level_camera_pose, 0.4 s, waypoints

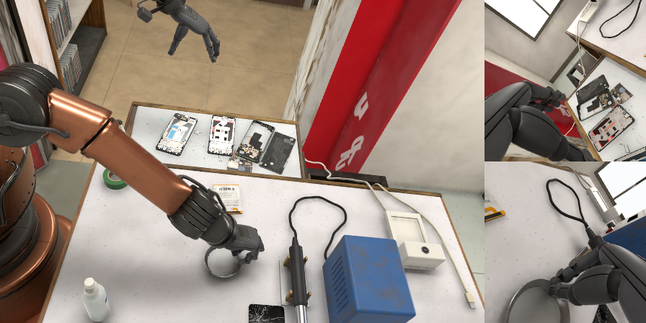R 105 736 390, 0 100 0, 98 0 19, 6, tips 13 34 105, 18 43 106, 4 61 105, -11 42 102. L -36 532 780, 0 100 0, -100 0 1, 81, tips 13 10 103, 18 -89 104, 3 -89 105, -11 -90 102. Camera 836, 11 75 65, 99 -15 0
R526684348500600500598500519006t500500500i500500500m500500500r500500500 L491633445500600500400500501081t500500500i500500500m500500500r500500500

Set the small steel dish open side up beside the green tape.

R526683347500600500598500519036t500476500i501525502m500513501r499527502
